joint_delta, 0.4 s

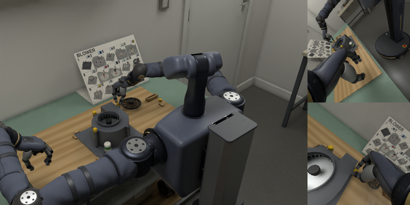R joints 89 33 -90 96 64 -59 59, 606 -50 136, -4 17 -98, 97 24 1, 1, tips 15 34 124, 16 57 125, 6 44 71, -10 40 64, -22 39 57. L joints 97 91 -88 96 128 -95 -82, 371 443 186, 0 0 -100, 3 100 0, 40, tips 15 -19 124, 24 -74 125, 6 -75 125, -10 -41 66, -22 -39 60. Torso joints 631. Base. Camera -538 649 1050, 64 -52 -57, -62 -79 2

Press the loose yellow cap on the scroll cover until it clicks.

R525521500507540502460499t500499500i500501500m500500500r500500500l500500500 L501501501502500499502500t500500500i500500500m500500500r500500499l500500500
